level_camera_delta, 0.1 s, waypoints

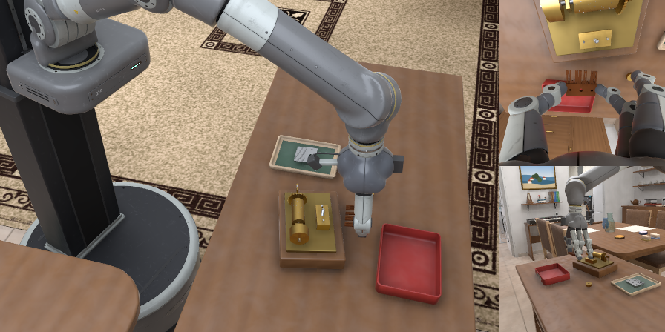R 226 789 692, 13 99 1, 19 -3 98, 50, tips 0 -39 176, 30 95 176, 0 34 178, -30 106 171. Camera 898, 0 69 72, 100 0 0

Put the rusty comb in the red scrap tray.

R523505490499501499486t500515496i500501500m500480494r500502499
